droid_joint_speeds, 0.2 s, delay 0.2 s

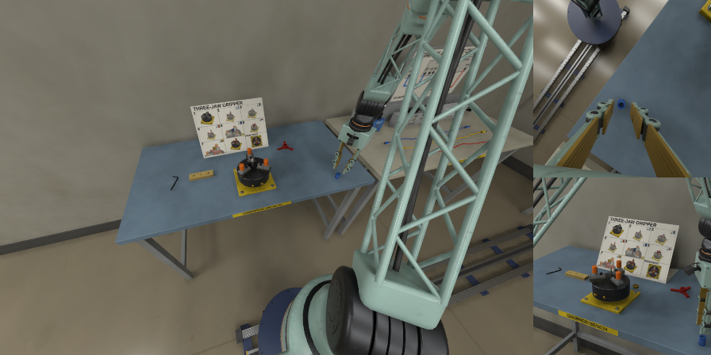R joints 33 38 117 2 26 25, 599 -361 88, 0 2 -100, 86 50 1, 42. Torso joints 167. Camera 56 190 745, 65 -17 -74, -26 -97 0

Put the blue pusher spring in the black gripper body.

[0.01, 0.04, 0.02, 0.02, -0.06, 0.00, 0.76, 0.000]
